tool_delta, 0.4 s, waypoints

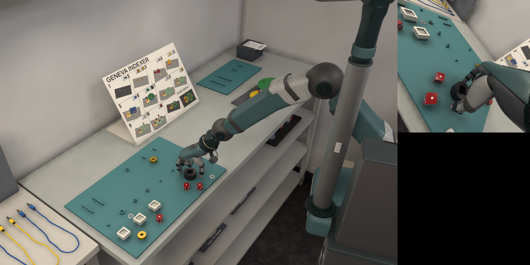R -37 931 1002, 1 100 0, -95 0 31, 39, tips 15 10 124, 15 84 126, 6 44 75. Base. Camera 960, 0 60 80, 100 1 0

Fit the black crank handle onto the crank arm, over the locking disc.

R500500500500500500488t500509500i500491500m500500500 B500500500
